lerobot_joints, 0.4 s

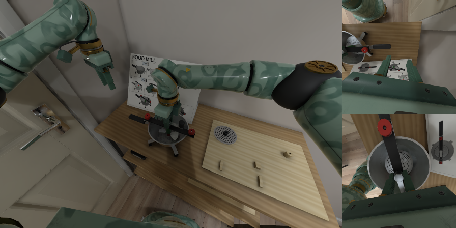R joints 104 1 -99 84 -113 98 -20, 447 65 123, 0 1 -100, 96 -29 0, 23. L joints 98 51 -69 90 147 -143 -116, 514 317 243, 0 -1 -100, 52 85 -1, 42. Torso joints 317. Base. Camera 152 12 493, 68 10 -73, 14 -99 0
{"right_j1.pos": 104.1, "right_j2.pos": 0.6, "right_j3.pos": -98.5, "right_j4.pos": 84.0, "right_j5.pos": -113.0, "right_j6.pos": 98.3, "right_j7.pos": -20.5, "right_grip.pos": 20, "left_j1.pos": 98.1, "left_j2.pos": 50.9, "left_j3.pos": -69.1, "left_j4.pos": 89.9, "left_j5.pos": 147.2, "left_j6.pos": -143.3, "left_j7.pos": -115.5, "left_grip.pos": 38, "t1.pos": 317.2, "forward.pos": 0.0, "left.pos": 0.0, "turn_left.pos": 0.0}

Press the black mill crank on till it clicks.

{"right_j1.pos": 104.8, "right_j2.pos": 0.6, "right_j3.pos": -98.4, "right_j4.pos": 84.0, "right_j5.pos": -112.4, "right_j6.pos": 99.1, "right_j7.pos": -20.8, "right_grip.pos": 0, "left_j1.pos": 98.3, "left_j2.pos": 51.0, "left_j3.pos": -69.2, "left_j4.pos": 90.1, "left_j5.pos": 147.3, "left_j6.pos": -143.4, "left_j7.pos": -115.4, "left_grip.pos": 38, "t1.pos": 317.1, "forward.pos": -0.1, "left.pos": -0.1, "turn_left.pos": 0.0}
